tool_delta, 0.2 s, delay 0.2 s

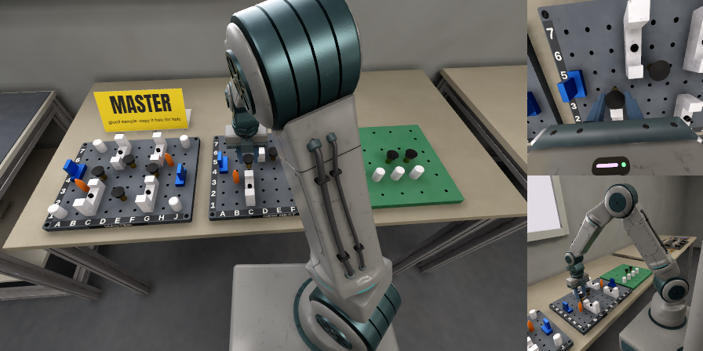R -46 569 469, 0 100 1, 100 0 7, 33. Base. Head -1 54. Camera 646, 0 81 58, 100 0 0

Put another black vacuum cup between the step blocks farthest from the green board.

R500500511500500500467 B500500500 E499500
